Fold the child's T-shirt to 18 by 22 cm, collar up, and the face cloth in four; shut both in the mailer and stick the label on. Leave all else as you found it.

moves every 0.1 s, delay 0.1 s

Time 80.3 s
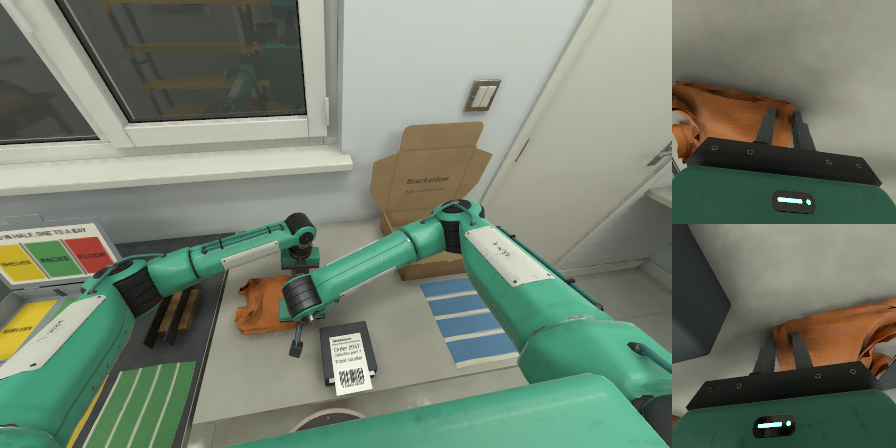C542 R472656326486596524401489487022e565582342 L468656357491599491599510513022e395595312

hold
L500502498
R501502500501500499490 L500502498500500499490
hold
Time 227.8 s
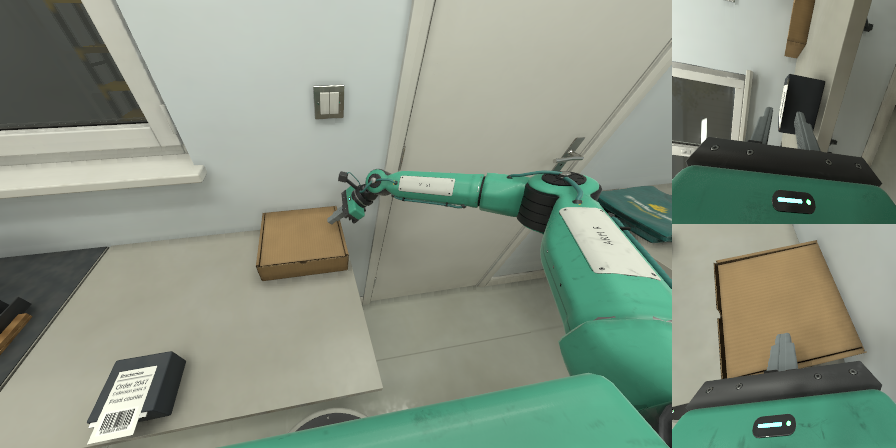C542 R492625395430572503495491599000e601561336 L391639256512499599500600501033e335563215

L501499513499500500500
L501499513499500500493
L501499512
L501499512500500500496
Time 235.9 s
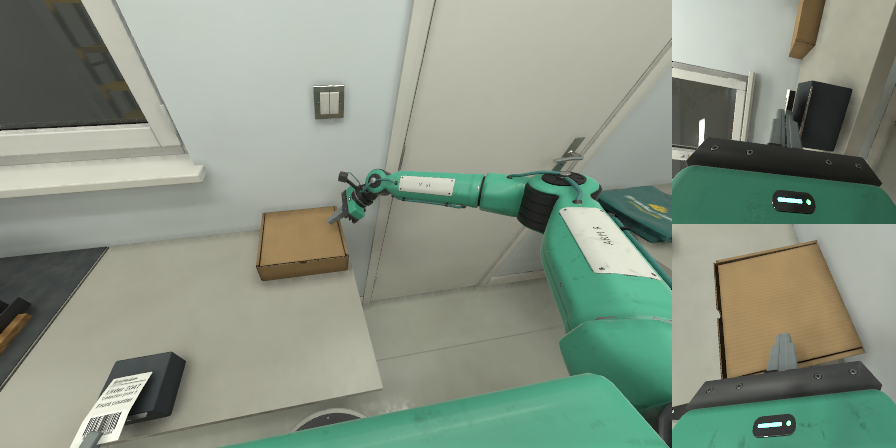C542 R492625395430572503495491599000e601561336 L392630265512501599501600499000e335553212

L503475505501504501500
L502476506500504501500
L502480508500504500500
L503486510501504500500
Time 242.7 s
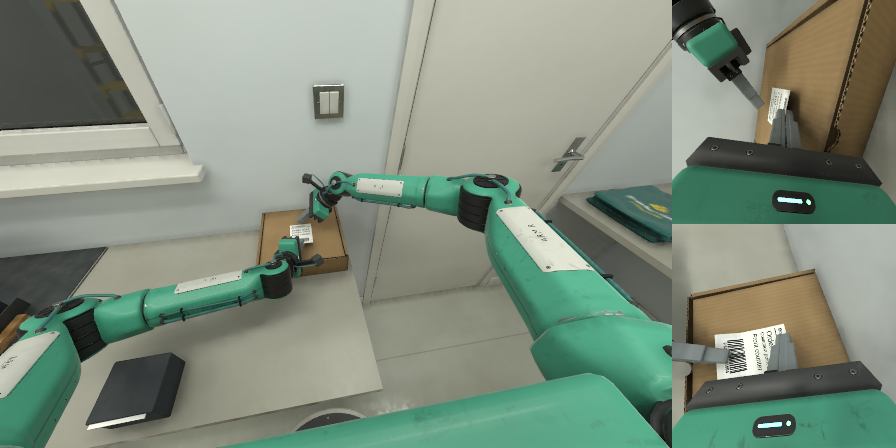C542 R464631401430571504495490599000e575567343 L468634380513539591506591460000e376602295

hold
hold
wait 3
R501501499
R501503499
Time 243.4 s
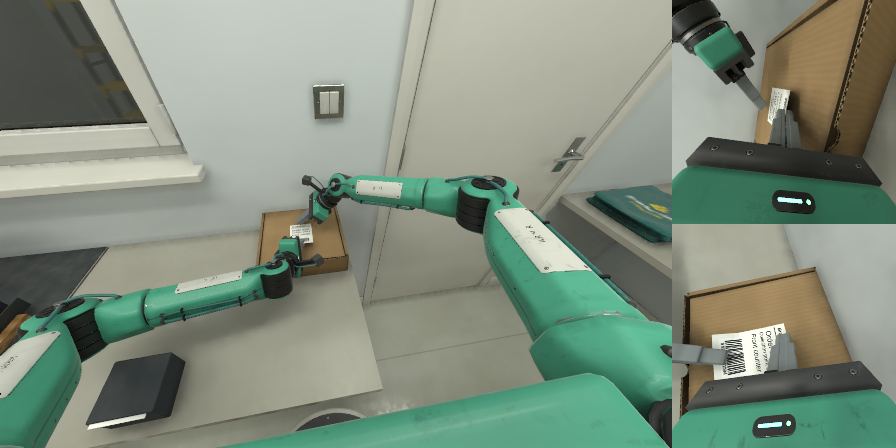C542 R464632401430571504495490599000e575568343 L469634380513539591506591460000e376602295

R500504499
R500503498
R500502498
R500501499
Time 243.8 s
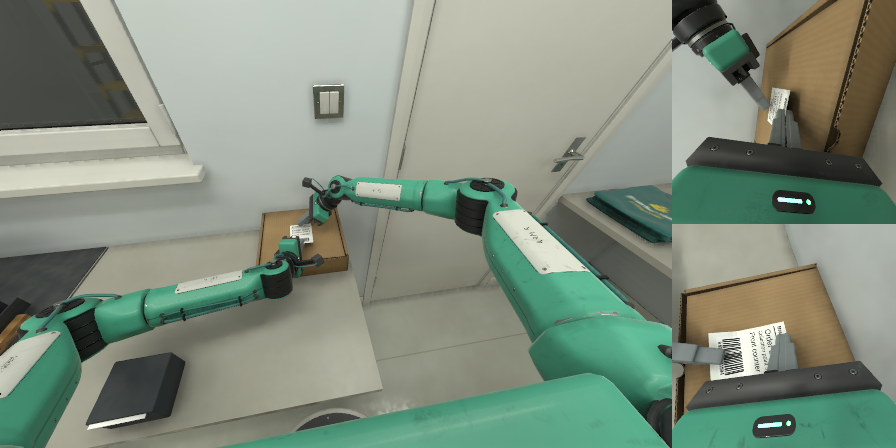C542 R464634401430571504495490599000e574569343 L469634380513539591506591460000e376602295

R500501499
R500501499
R501501499
R501502499
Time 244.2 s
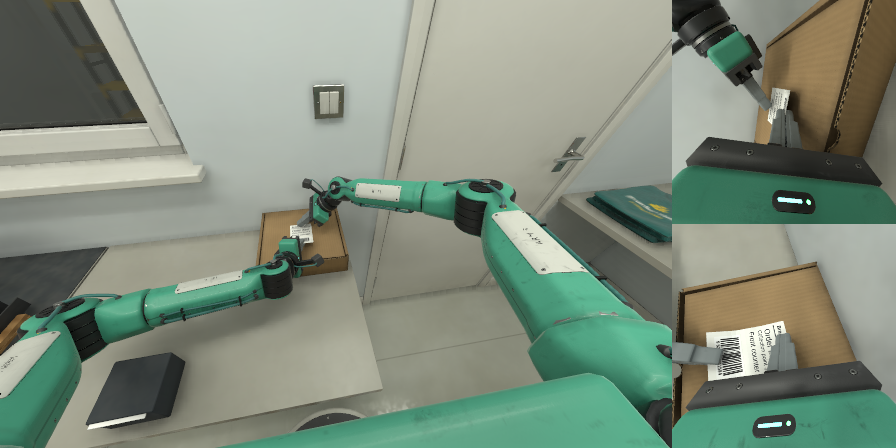C542 R464635401430571504495490599000e574570343 L469634380513539591506591460000e376602295

hold
R501504499
hold
R500499499
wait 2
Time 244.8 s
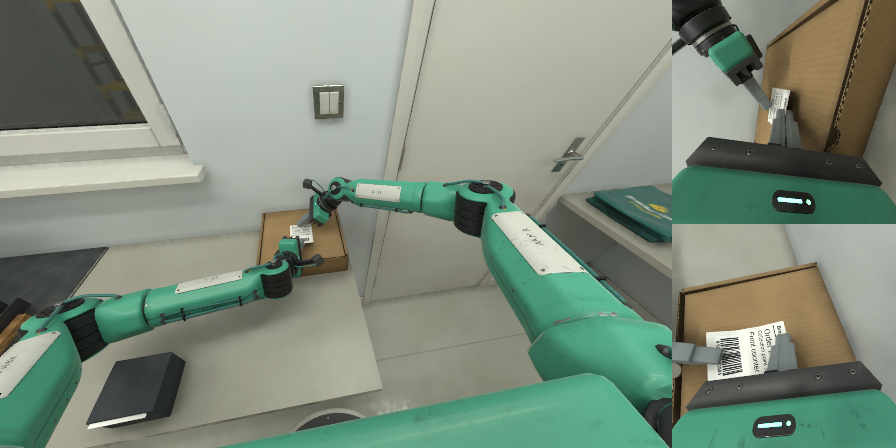C542 R464635401429571504495490599000e574570343 L469634380513539591506591460000e376602296

hold
hold
hold
R501500498
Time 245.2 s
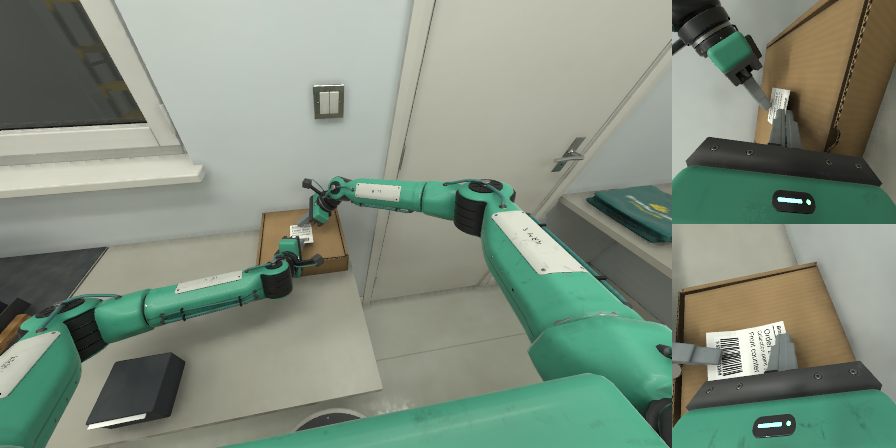C542 R464635401430571504495490599000e574570343 L469634380513539591506591460000e376602295

R501501498 L500498499500500500514
L500498499500500500508
hold
hold
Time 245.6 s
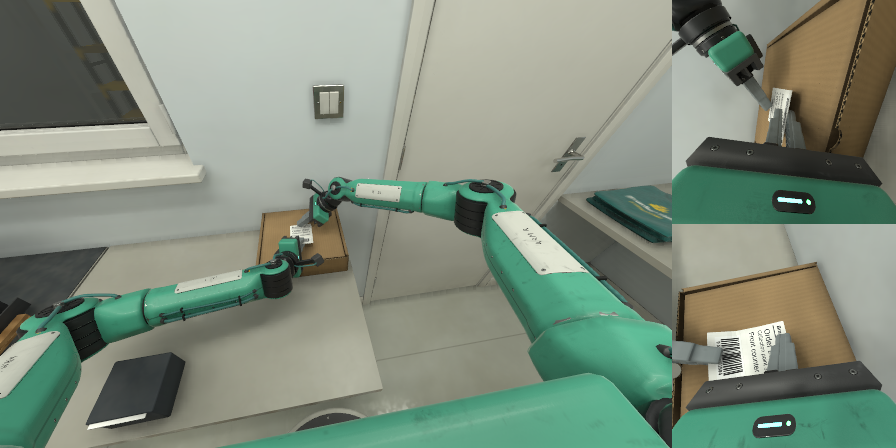C542 R464635401429571504495490599000e574570343 L469633380513539591506591460006e376602296

L501498499
L501497498
L501495496
L501494493
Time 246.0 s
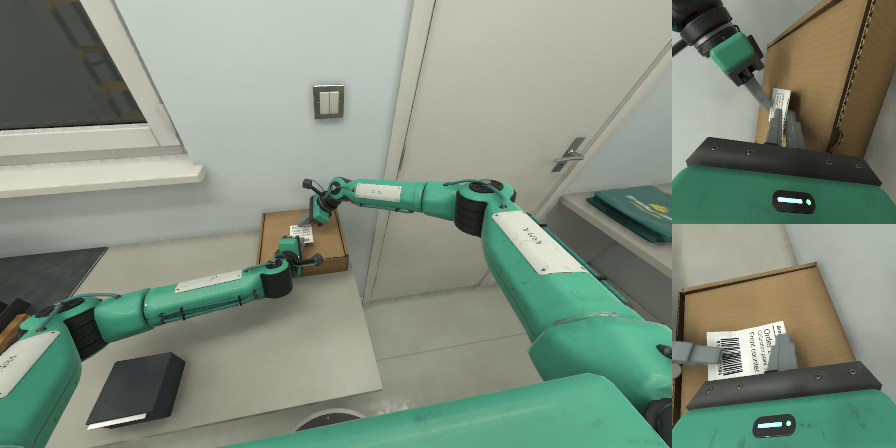C542 R464635401429571504495490599000e574570343 L469633379514539591506591460006e376602296

L501494492
L501495491
L502495489
L502496487
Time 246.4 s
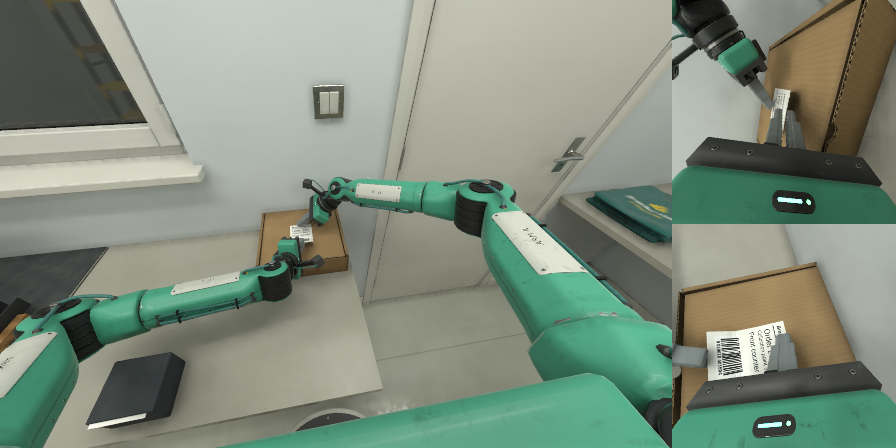C542 R464635401429571504495490599000e574570343 L469631376513539591506591460006e375602295

L503496485
L503497483
L504499480
L504500476e499504496
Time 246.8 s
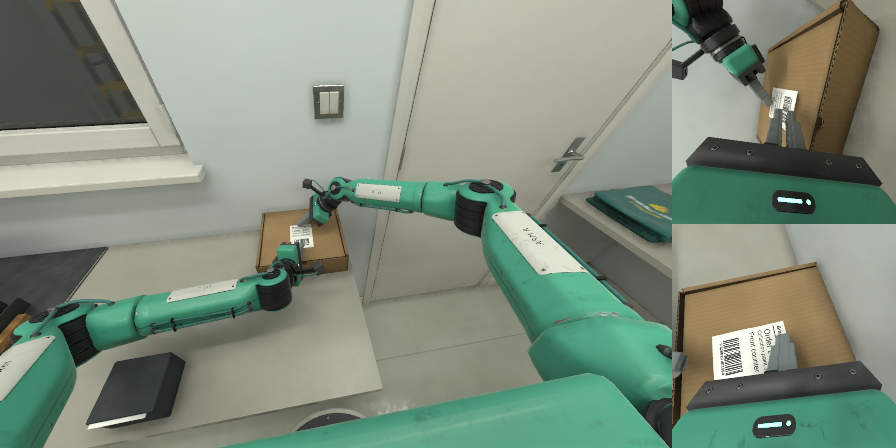C542 R464635401429571504495490599000e574570343 L470629369513539591506591460006e374603294

L504500473500500500497e499504496
L504499473e499505495
L504500474
L505503475
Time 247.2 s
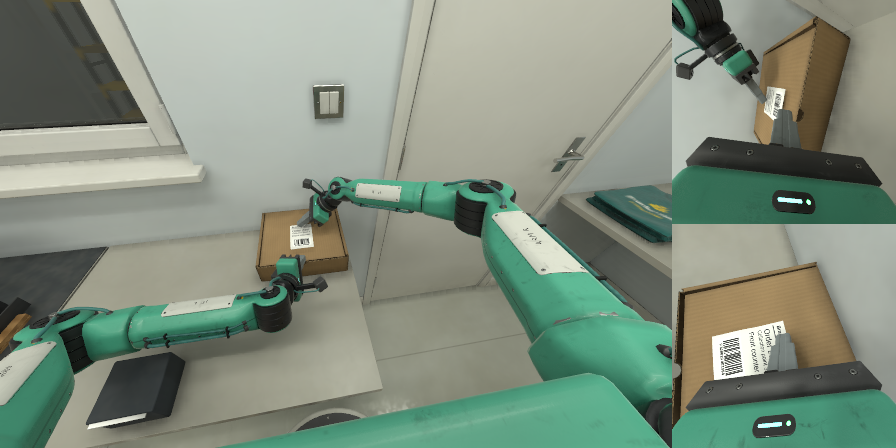C542 R464635401429571504495490599000e574570343 L472630358514539591506591460000e374605291

L504507477
L503511480
L503514482
L503514486
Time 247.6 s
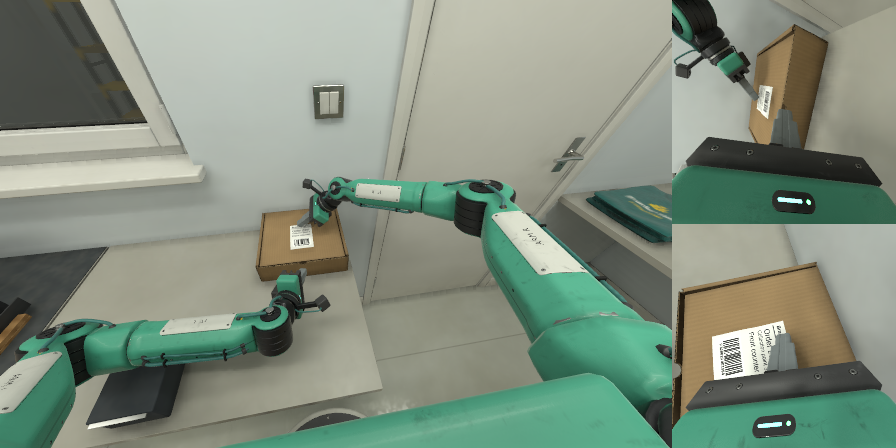C542 R464635401429571504495490599000e574570343 L473633349514539591506591460000e374610288

L502514490e501505496
L501513493
L501511495
L501510496
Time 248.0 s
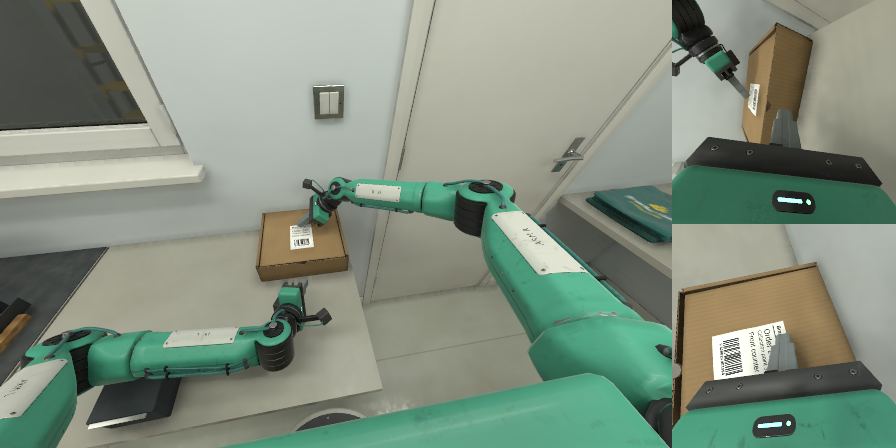C542 R464635401429571504495490599000e574570343 L474640345513539591506591460000e375613285

L500508497
L500505498
hold
hold
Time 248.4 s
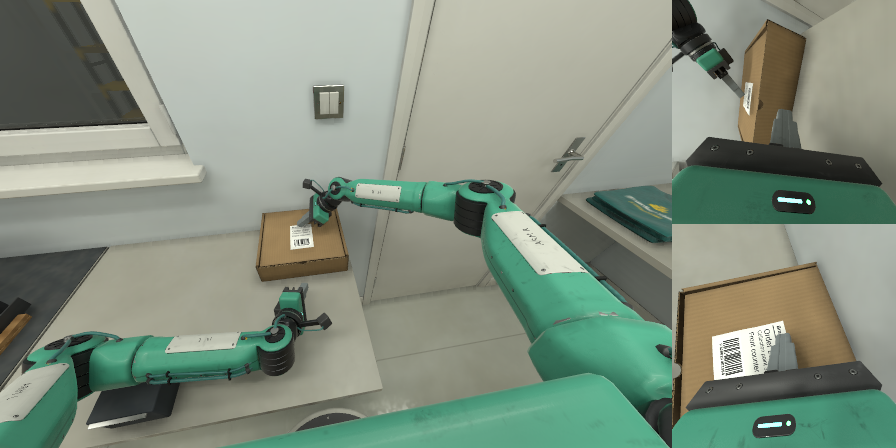C542 R464635401429571504495490599000e574570343 L474643344513539591506591460000e375615284

hold
hold
R500502499
R500503499
hold
hold
R500504499
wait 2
R501503498
R501504495
